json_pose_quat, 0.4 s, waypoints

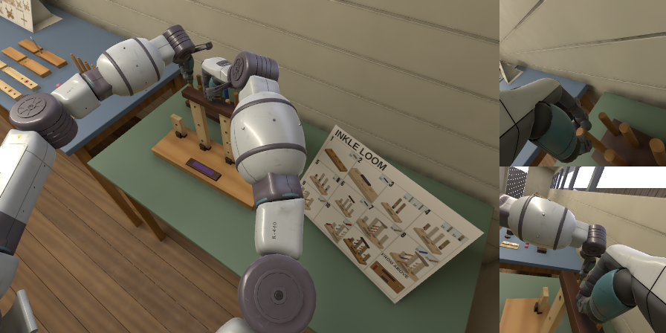R 802 414 1085, -11 34 -93, 24 92 30, 0, tips 19 55 151, 25 66 156, 9 56 79. L 894 736 926, 2 2 -100, -28 -96 -2, 8, tips 22 -45 153, 34 -74 154, 10 -72 154. Base. Camera 479 -179 1637, 36 46 -81, 77 -64 -3
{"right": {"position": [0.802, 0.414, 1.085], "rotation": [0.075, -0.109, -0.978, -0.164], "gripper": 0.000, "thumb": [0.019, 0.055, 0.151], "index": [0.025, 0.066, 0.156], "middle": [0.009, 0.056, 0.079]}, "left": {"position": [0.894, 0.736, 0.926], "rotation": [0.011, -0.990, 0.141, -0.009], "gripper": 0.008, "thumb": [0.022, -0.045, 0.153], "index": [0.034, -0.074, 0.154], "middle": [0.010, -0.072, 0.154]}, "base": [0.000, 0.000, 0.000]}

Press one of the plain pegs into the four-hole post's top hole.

{"right": {"position": [0.804, 0.418, 1.065], "rotation": [0.073, -0.108, -0.978, -0.160], "thumb": [0.024, 0.078, 0.141], "index": [0.030, 0.036, 0.142]}, "left": {"position": [0.847, 0.712, 0.999], "rotation": [0.112, -0.975, 0.180, -0.066], "gripper": 0.000, "thumb": [0.023, -0.061, 0.148], "index": [0.033, -0.067, 0.152], "middle": [0.009, -0.064, 0.152]}}
